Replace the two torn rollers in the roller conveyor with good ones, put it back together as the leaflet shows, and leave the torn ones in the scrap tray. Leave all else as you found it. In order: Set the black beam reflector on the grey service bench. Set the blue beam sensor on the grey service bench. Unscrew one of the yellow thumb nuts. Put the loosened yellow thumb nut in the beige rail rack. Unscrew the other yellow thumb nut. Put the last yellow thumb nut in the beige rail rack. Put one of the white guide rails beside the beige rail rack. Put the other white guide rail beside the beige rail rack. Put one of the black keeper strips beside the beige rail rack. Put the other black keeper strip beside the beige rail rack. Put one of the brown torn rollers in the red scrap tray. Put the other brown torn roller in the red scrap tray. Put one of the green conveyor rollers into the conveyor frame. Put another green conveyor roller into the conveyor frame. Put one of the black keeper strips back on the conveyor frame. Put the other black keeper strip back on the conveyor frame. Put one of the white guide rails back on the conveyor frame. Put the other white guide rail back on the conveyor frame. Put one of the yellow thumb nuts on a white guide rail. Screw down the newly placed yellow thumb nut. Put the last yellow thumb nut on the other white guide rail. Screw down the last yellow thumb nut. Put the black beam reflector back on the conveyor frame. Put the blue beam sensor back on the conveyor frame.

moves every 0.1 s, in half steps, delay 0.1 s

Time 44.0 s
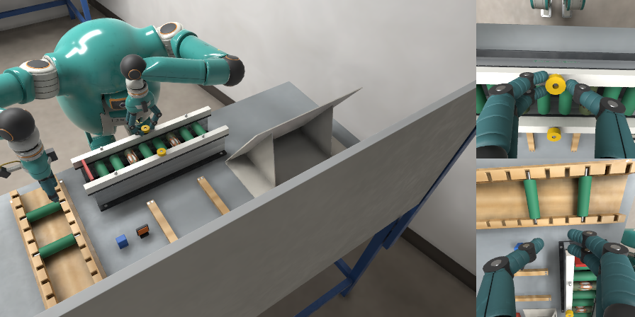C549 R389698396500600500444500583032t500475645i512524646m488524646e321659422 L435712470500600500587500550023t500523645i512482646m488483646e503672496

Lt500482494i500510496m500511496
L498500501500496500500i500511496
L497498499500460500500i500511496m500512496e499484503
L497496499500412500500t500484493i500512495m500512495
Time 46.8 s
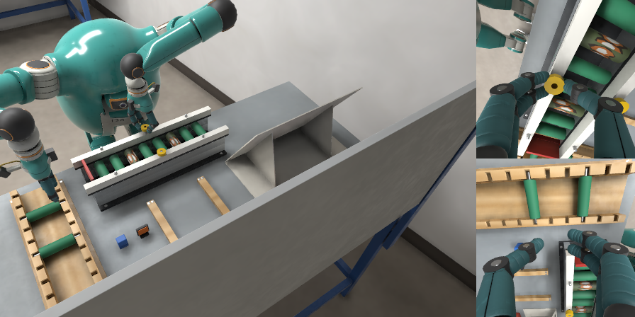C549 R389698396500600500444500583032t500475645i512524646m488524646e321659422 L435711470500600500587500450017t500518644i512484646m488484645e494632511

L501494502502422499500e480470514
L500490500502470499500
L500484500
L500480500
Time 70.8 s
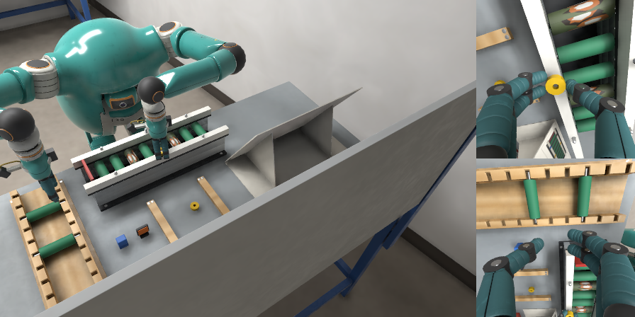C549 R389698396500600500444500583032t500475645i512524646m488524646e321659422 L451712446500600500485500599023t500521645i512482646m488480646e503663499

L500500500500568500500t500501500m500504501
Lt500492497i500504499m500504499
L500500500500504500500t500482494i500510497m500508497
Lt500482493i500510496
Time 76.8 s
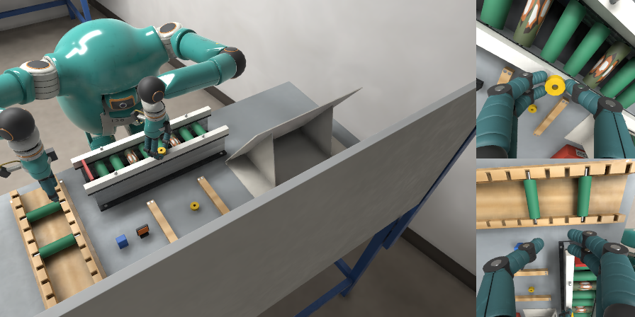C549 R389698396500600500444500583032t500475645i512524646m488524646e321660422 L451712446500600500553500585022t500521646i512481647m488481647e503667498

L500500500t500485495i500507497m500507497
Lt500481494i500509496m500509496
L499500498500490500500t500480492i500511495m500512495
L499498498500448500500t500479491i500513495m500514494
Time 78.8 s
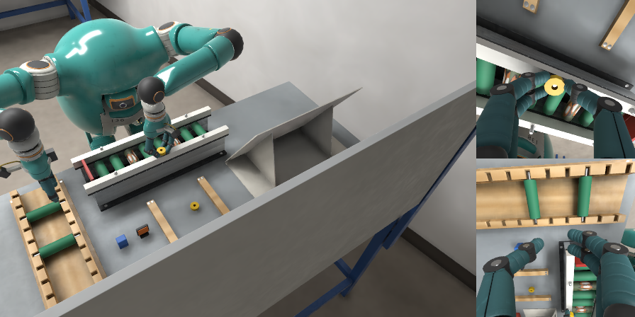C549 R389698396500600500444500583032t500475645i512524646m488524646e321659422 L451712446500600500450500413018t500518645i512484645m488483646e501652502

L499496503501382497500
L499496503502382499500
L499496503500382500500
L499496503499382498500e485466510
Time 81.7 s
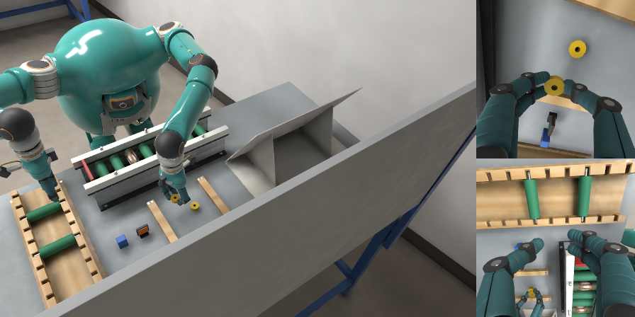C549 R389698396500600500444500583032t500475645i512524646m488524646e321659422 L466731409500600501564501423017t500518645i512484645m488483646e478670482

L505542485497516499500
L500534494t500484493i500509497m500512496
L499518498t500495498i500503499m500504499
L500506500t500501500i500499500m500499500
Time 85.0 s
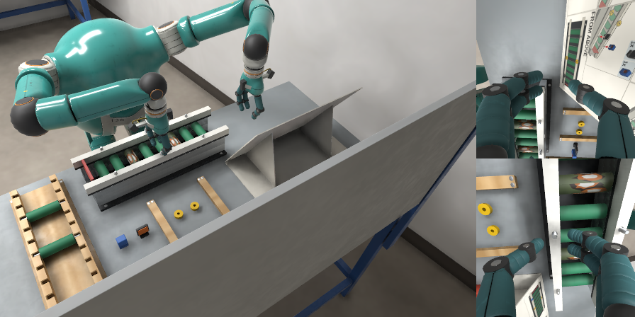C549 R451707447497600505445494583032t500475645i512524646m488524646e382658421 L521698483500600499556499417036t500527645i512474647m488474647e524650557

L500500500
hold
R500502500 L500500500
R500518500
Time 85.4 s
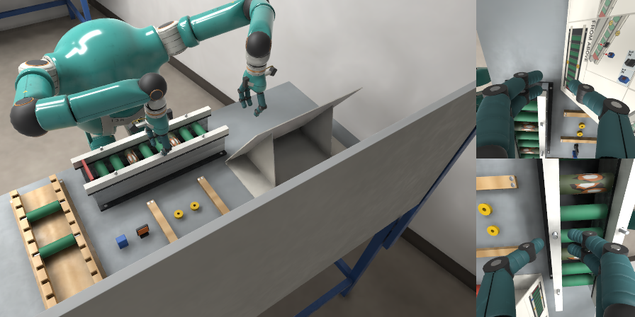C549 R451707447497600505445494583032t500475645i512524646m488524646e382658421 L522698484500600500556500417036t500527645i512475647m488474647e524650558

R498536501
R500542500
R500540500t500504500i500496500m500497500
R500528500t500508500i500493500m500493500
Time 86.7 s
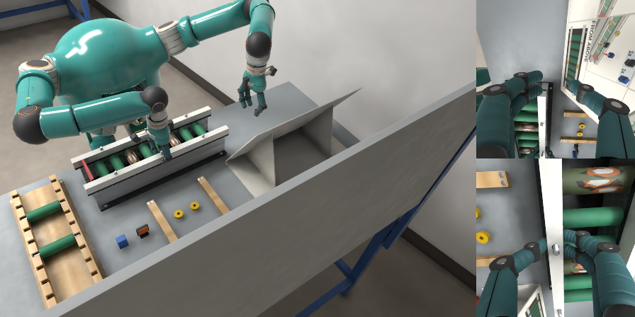C549 R451718447497600505445494583015t500483645i512515646m488515646e382663419 L522698484500600500556500417036t500527645i512475647m488474647e524650558

R500464500i500476489m500476489
R500456500
R500456500t500529484
R497456499m500477489
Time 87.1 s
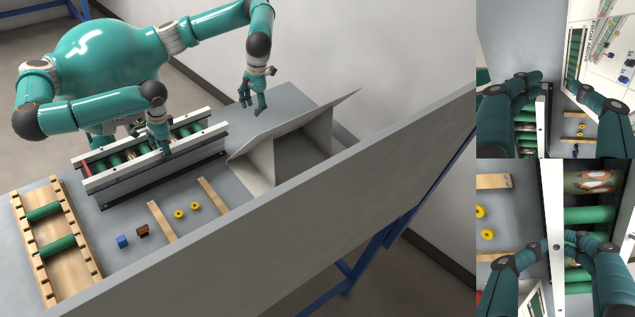C549 R451712447497600505445494583013t500485645i512515646m488515646e382660420 L522698484500600500556500417036t500527645i512475647m488474647e524650558

R495458491
R486472467
R480490439t500528485m500478490
R488510415
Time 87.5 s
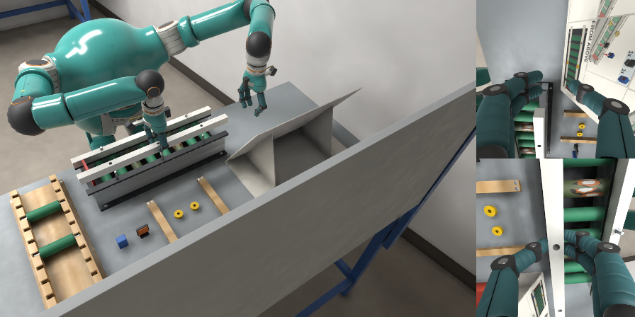C549 R449704444497600505444495583013t500485645i512515646m488515646e380657420 L522698484500600500556500417036t500527645i512475647m488474647e524650558

R501524404e488518490
R514532401e507518495
R526534403
R534536408498500501500
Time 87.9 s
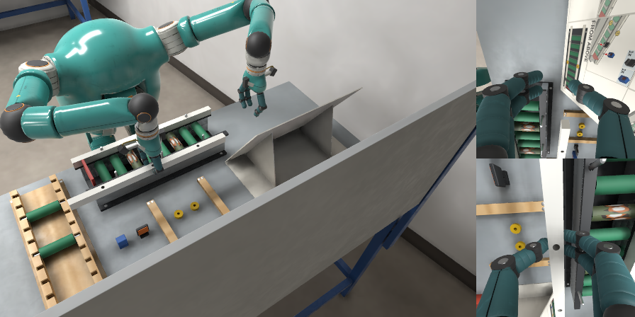C549 R449708424497600506445494583013t500485645i512515646m488515646e377661418 L522698484500600500556500417036t500527645i512475647m488474647e524650558

R540538413
R547540419t500527485i500477490
R549542426
R544542445
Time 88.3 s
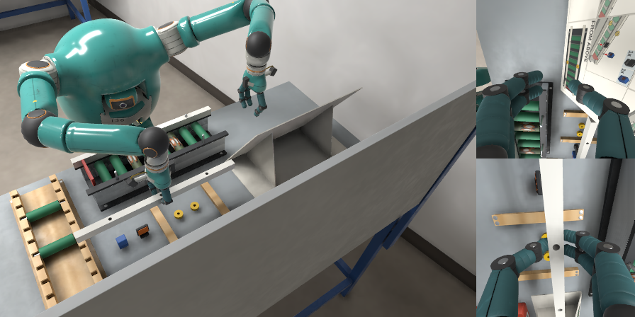C549 R459718402496600506445493583013t500485645i512515646m488515646e392669422 L522698484500600500556500417036t500527645i512475647m488474647e524650558

R536538465
R522524483
hold
hold
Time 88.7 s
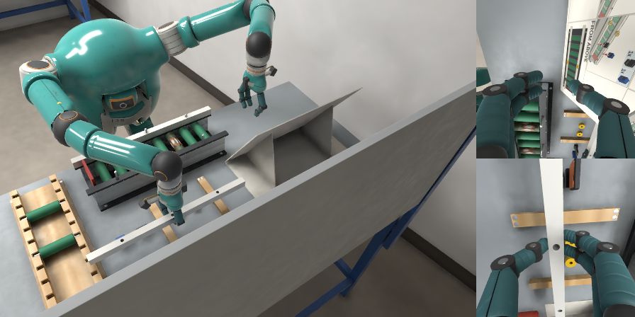C549 R465725396497600506445493583013t500485645i512515646m488515646e401673427 L522698484500600500556500417036t500527645i512475647m488474647e524650558

hold
hold
hold
R503498501
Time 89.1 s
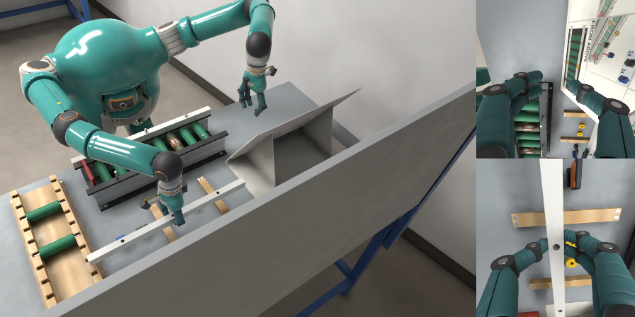C549 R465725396497600505445494583013t500485645i512515646m488515646e400673426 L522698484500600500556500417036t500527645i512475647m488474647e524650558

R504498500
hold
hold
hold
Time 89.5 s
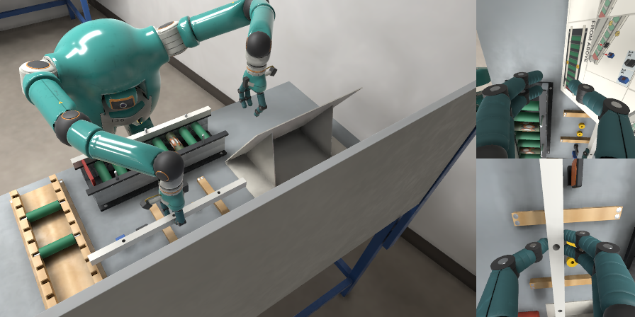C549 R466725396497600505445494583013t500485645i512515646m488515646e401673427 L522698484500600500556500417036t500527645i512474647m488474647e524650558

R512500508
R523502515
R523508517499500503500
R514516510
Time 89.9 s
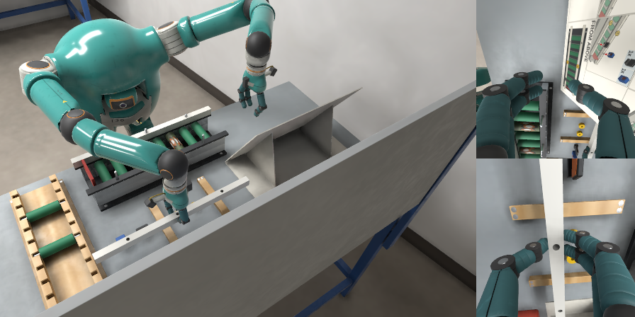C549 R469726398497600505445494583013t500485645i512515646m488515646e404673429 L522698484500600500556500417036t500527645i512475647m488474647e524650558

R508528504
R503538501
R500538500
R499528498t500521490i500483492m500484493
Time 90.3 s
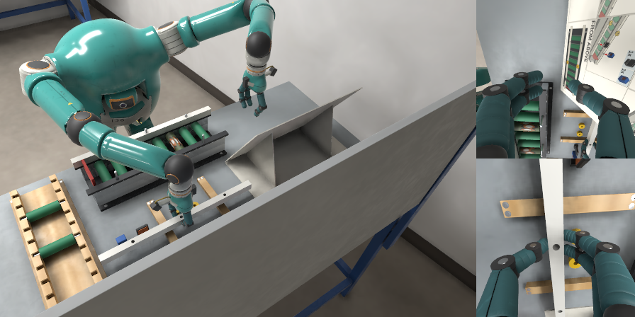C549 R470733399496600505445494583013t500485645i512515646m488515646e407677431 L522698484500600500556500417036t500527645i512475647m488474647e524650558

R500516500t500507497i500494498m500494498
Rt500499500i500501500m500501500
Rt500498500i500502500m500502500
Rt500497500i500503500m500503500
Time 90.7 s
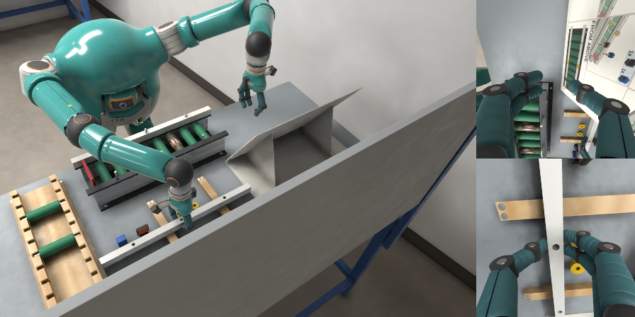C549 R470735399496600504445494583017t500482645i512517646m488517646e406678430 L522698484500600500556500417036t500527645i512475647m488474647e524650558

Rt500497500i500504500m500504500
Rt500494500i500506500m500506500
hold
hold
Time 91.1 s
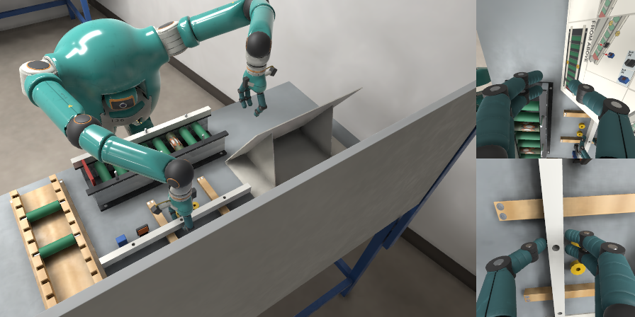C549 R470736399496600505445494583027t500478645i512521646m488522646e406679430 L522698484500600500556500417036t500527645i512475647m488474647e524650558

Rm500501501
Rm500501501
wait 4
R497500499t500499501
hold
hold
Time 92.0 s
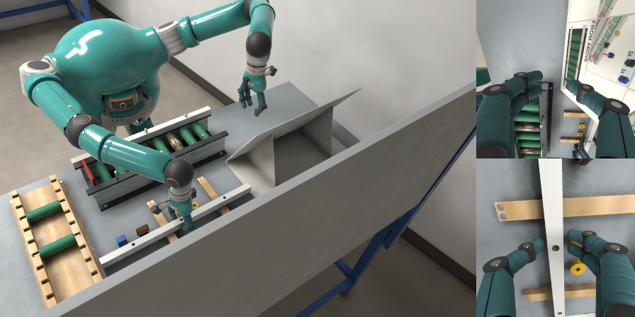C549 R470735399496600504445494583032t500475645i512524646m488524647e406679430 L522698484500600500556500417036t500527645i512475647m488474647e524650558

hold
R501478502
R501452502
R495424510
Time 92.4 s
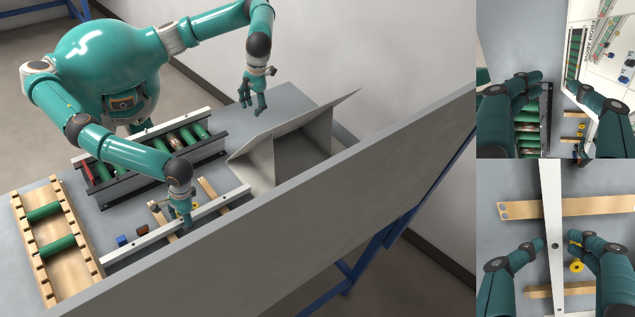C549 R470732399496600505445494583032t500474646i512524646m488524647e406678430 L522698484500600500556500417036t500527645i512475647m488474647e524650558

R490410525
R478412544
R469424567
R460440581502500499500
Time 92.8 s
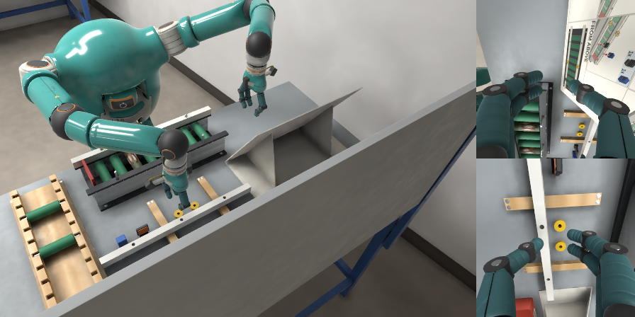C549 R466712408496600504445495583032t500474646i512524646m488524647e397665426 L522698484500600500556500417036t500527645i512475647m488474647e524650558

R456456593
R451470599
R452480601
R453490603e460478491
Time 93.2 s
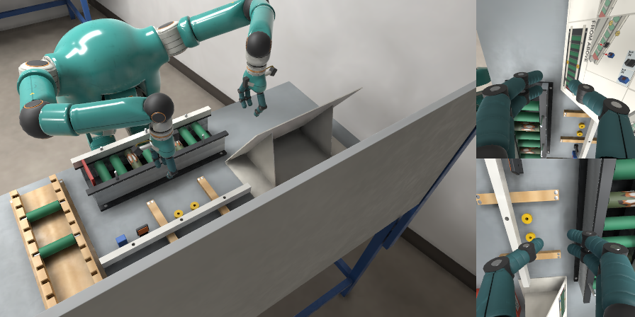C549 R456705426496600504445495583032t500474646i512524646m488524647e386660421 L522698484500600500556500417036t500527645i512475647m488474647e524650558

R451496604
R451502604
R452506605504500499500
R453510603
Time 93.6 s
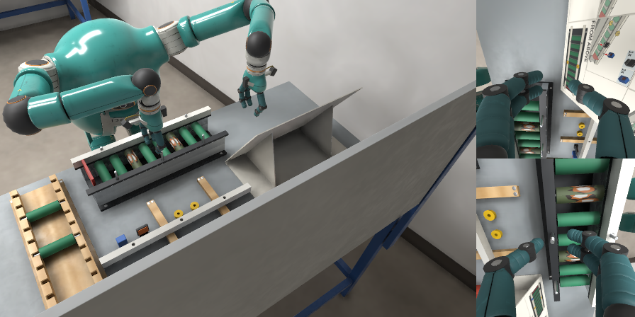C549 R444704452497600504445495583032t500474646i512524646m488524647e378655420 L522698484500600500556500417036t500527645i512474647m488474647e524650558

R454512600
R461514585
R469512567
R484508538
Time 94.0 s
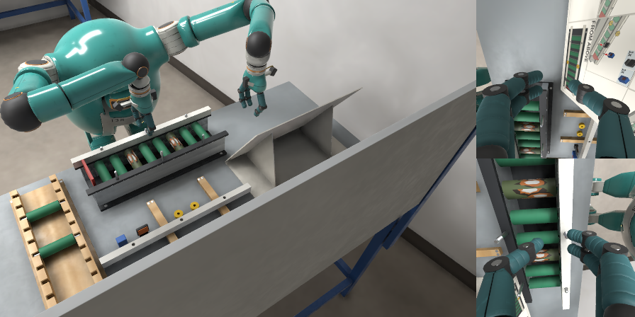C549 R436707468497600504445495583032t500474646i512524646m488524647e378654421 L522698484500600500556500417036t500527645i512475647m488474647e524650558

hold
hold
hold
R500518500
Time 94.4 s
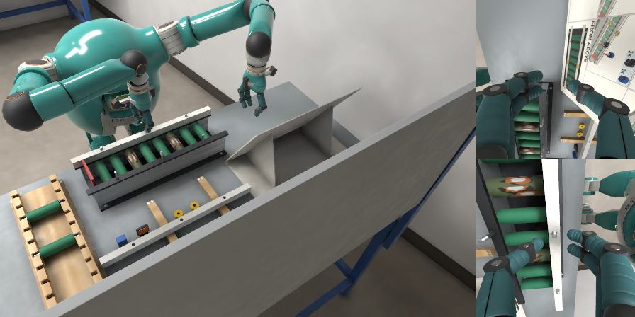C549 R435707471497600504445495583032t500474646i512524646m488524647e379653421 L522698484500600500556500417036t500527645i512475647m488474647e524650558

R497538499e497514492
R499546498e502516495
R500540500t500505500i500497501m500495500
R500528500t500506500i500490501
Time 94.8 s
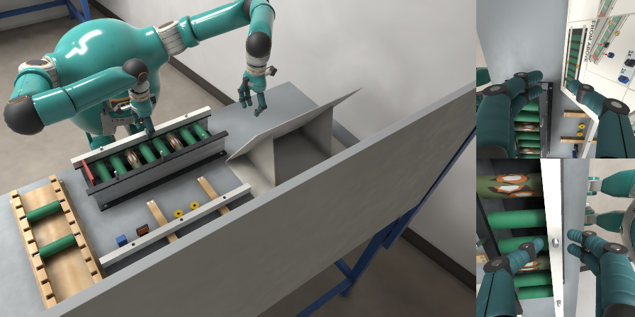C549 R435715471497600505445494583032t500475646i512524646m488524647e379656420 L522698484500600500556500417036t500527645i512474647m488474647e524650558

R500516500t500506500i500496500m500495500
Rt500506500i500494500m500494500
Rt500505500i500496500m500495500
R500500500t500507497i500494498m500495498
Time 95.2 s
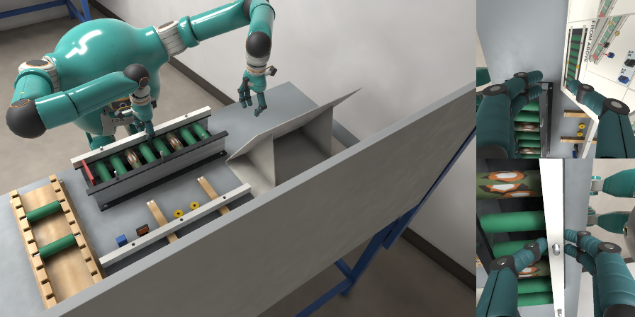C549 R435718471497600505445494583017t500482646i512517647m488517647e380658419 L522698484500600500556500417036t500527645i512475647m488474647e524650558

Rt500518492i500485494m500487495
Rt500525486i500480490m500482491
Rt500522489i500482492m500484493
R500496500t500522489i500481492m500484493
R500482500t500524488i500479491m500482492
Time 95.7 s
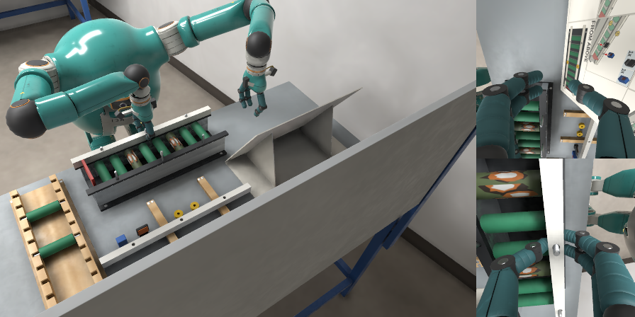C549 R435718471497600505445494583014t500484645i512515646m488515646e380658419 L522698484500600500556500417036t500527645i512475647m488474647e524650558

R500464500t500525487m500481492
R500456500
R500454500
R502454499
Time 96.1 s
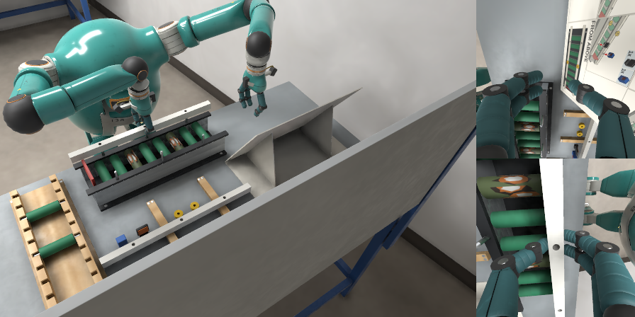C549 R435711471497600505445494583014t500484645i512515646m488515646e379655420 L522698484500600500556500417036t500527645i512475647m488474647e524650558

R502458495
R509468471
R518482444
R526496420
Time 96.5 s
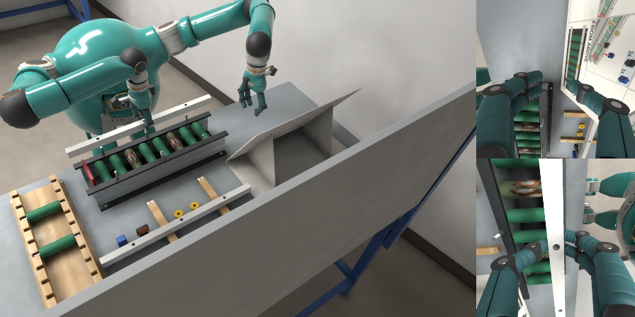C549 R436703467497600505445494583014t500484645i512515646m488515646e377652421 L522698484500600500556500417036t500527645i512475647m488474647e524650558

R533506405
R533512400
R533514398
R533516398e507518495
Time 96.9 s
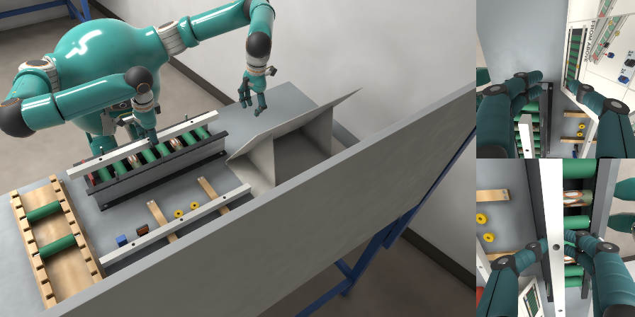C549 R444705443497600506445493583014t500484645i512515646m488515646e375658418 L522698484500600500556500417036t500527645i512475647m488474647e524650558

R533518400e510514498
R534522402
R533528405
R530540414t500524488m500482492
